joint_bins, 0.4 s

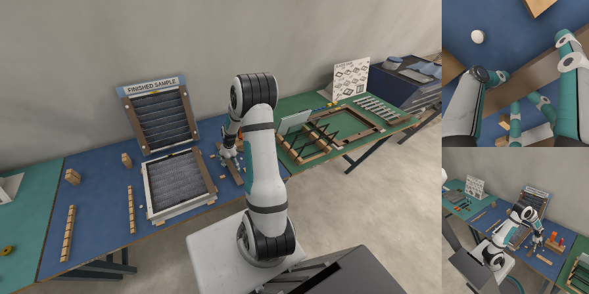R joints 14 39 113 0 27 -104, 524 -114 29, 1 0 -100, 1 100 0, 41, tips 0 -29 146, 91 -30 144, 16 23 146, -16 23 146, -90 -30 144. Torso joints 753. Base. Camera 14 155 846, 59 -26 -77, -40 -92 0

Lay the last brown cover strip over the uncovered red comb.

128 127 129 128 129 128 42 128 128 128 127 128 128 128 127 127 128 128 128 128 128 128 128 128 128 128
